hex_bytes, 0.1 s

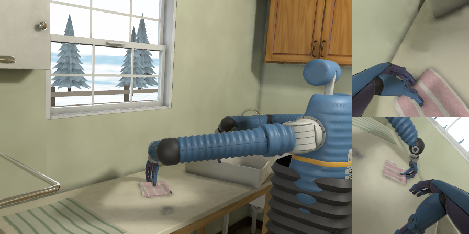R 205 533 1836, 0 100 0, -98 0 22, 116, tips 15 -27 139, 23 111 142, 6 111 142, -11 112 138. L -91 687 1849, 3 99 -11, 30 -11 -95, 37, tips 15 -16 144, 23 -67 142, 6 -68 142, -10 -68 138. Camera 703, 1 16 99, 100 -5 0

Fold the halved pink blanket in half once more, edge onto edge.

80080080080080080000180080080080080080080080080080080080080180F8027E07F87FED1B8047718007F98487EB80082D7ED800813800
